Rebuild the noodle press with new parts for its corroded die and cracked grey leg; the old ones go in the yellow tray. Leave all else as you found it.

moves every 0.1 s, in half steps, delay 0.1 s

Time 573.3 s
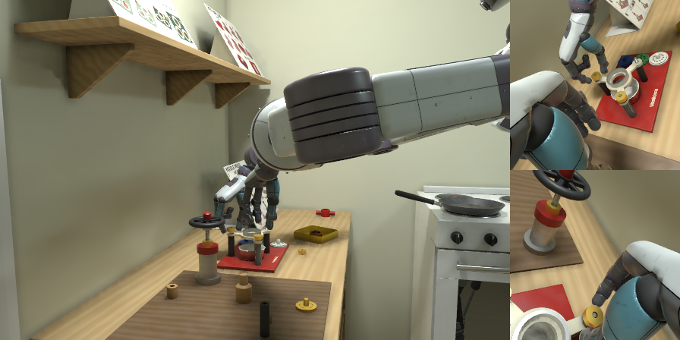C507 R480588584501600500408501462018t522531653i523586654m508554592e612518624 L504569528500600500552500414049t521477653i530407655m506407654e525501390

R499498498501564502500e510502506
R499500498501568502500
R499500498501572502500
R499500498503580501500
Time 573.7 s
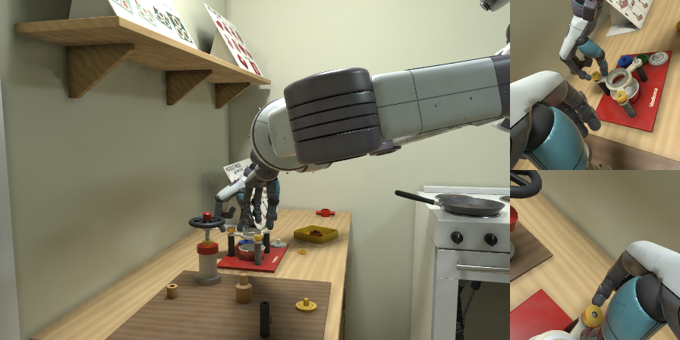C507 R480588584501600499400501509018t522531653i523586654m508554592e612520623 L504569528500600500552500414049t521477653i530407655m506407654e525501390

R499502498503590501500e461522464
R496500497503598501500e446520451
R497498499504600500500e434522437
R498500496504600498500e428522425
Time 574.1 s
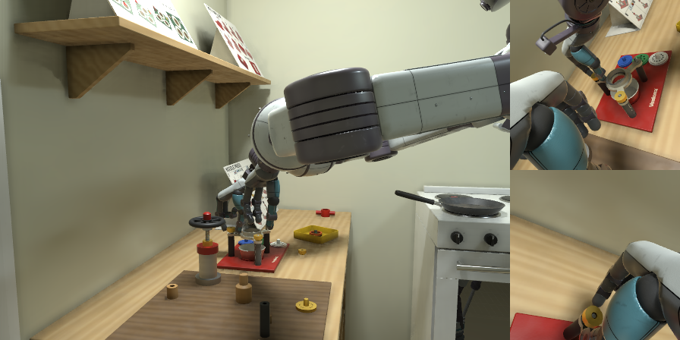C507 R480588584500600499421501562018t522531653i523586654m508554592e606524618 L504568528500600500552500414049t521477653i530407655m506407654e525501391

R498500496504600498500e423518416
R501500497504590498500e430514417
R501500497505568497500e446510433
R502500499504542498500e464502456
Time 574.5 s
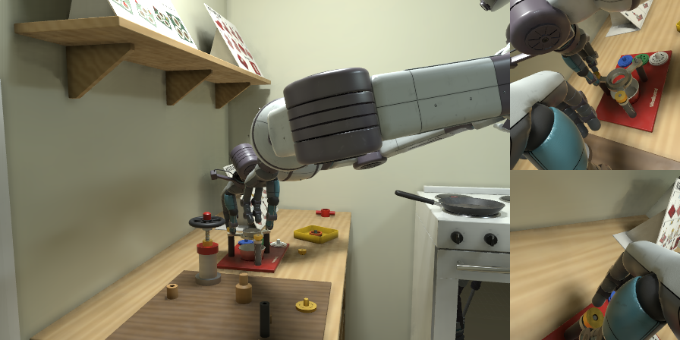C507 R480588584499600499486501599018t522531653i523586654m508554592e591529599 L504569528500600500552500414049t521477653i530407655m506407654e525501391

R502502499503518496500e482500478
hold
R500500500
hold
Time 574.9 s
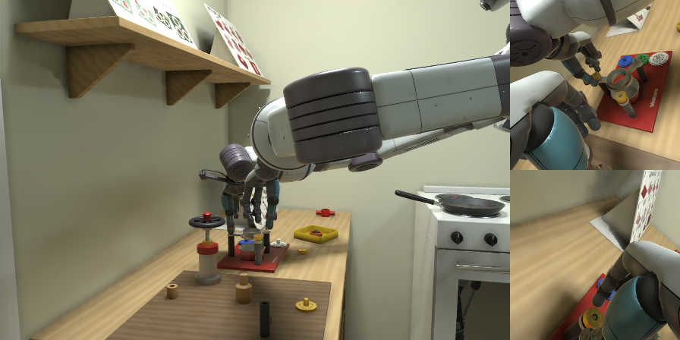C507 R480588584500600500499500600018t522531653i523586654m508554592e588529597 L504568528500600500552500414049t521477653i530407655m506407654e525501390

hold
hold
Rt500502500i500498500
Rt500504500i500497500
Ri500497500
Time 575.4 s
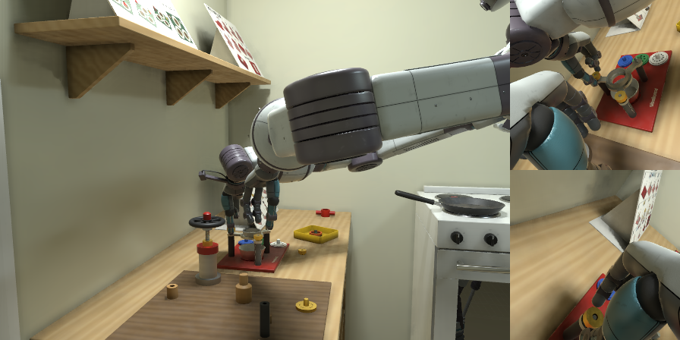C507 R480588584500600500499500600017t522532653i523585654m508554592e588529597 L504569528500600500552500414049t521477653i530407655m506407654e525501390

Rt499504500i500497500
Rt500498500i501496500
Rt500498500
Ri500496500
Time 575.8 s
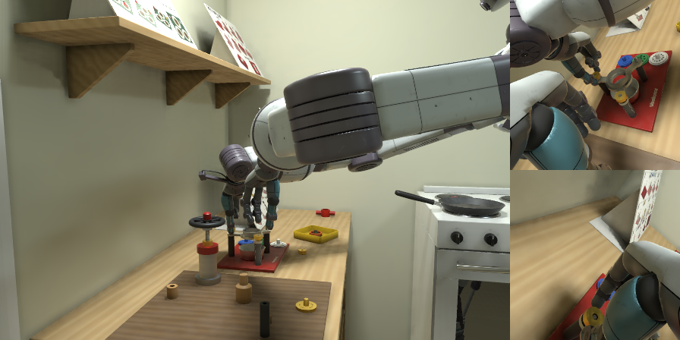C507 R480588584500600500499500600013t521533653i523581655m508554592e588529596 L504569528500600500552500414049t521477653i530407655m506407654e525501390

Ri500497500
Ri500496500
Rt500503500i500499500
Rt501508499i501495499m500500497
Rt501507499m500500496
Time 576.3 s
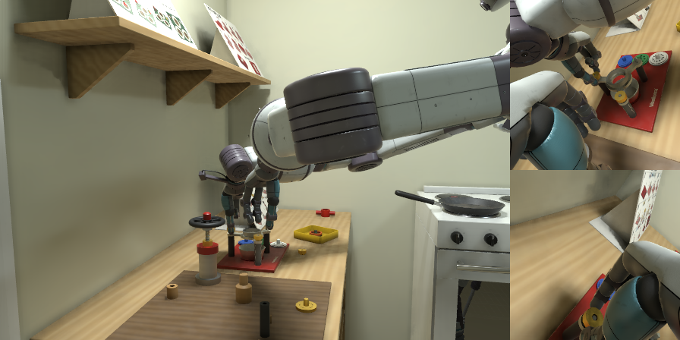C507 R480588584500600500499500600012t521533653i523578655m508554592e588528597 L504569528500600500552500414049t521477653i530407655m506407654e525501390

R500500500500490500500t501507499i501494499m500500496
R500500500500470500500t500507499i500493498m500500496
R500500500500448500500i501492498m500500496
R500500500498428501500t500508498i501491498m500500496e551488564
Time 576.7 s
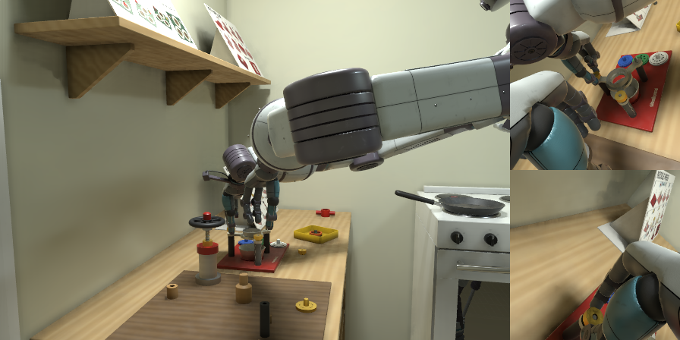C507 R480588584501600501484499599010t522536653i523578655m508554587e590528599 L504569528500600500552500414049t521477653i530407655m506407654e525501390

R501500502498418501500t500509498i502490498m500500496e561482572
R501500502498412501500t500511498i502488497m500500496e566480572
R501502502498412501500t500512497i502488496m500500496e565482566
R503502501496412502500t500514496i502486495m500501497e560482559
